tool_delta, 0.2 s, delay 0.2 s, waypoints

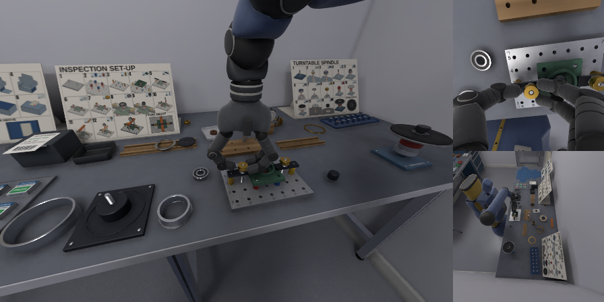R 36 257 297, 0 100 0, 100 0 4, 25, tips 0 -25 159, 15 23 160, -15 23 160. Base. Head -3 34. Camera 318, 0 56 83, 100 0 0

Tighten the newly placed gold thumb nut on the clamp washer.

R499501500500500452499i500500500m500500500 B500500500
